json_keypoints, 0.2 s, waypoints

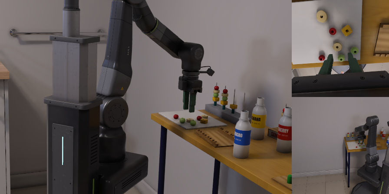R 365 -202 890, 1 -1 -100, -64 -77 0, 37. Base. Camera -1405 -838 1352, 88 41 -22, 43 -90 4
{"arm": {"points": [364.3, -201.7, 1009.5, 383.4, -180.3, 889.5, 346.7, -224.3, 889.6]}, "base": [0.0, 0.0, 0.000]}

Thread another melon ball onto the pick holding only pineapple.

{"arm": {"points": [348.4, -189.7, 996.3, 365.2, -169.2, 876.3, 331.6, -210.4, 876.4]}, "base": [0.1, 0.0, 0.000]}
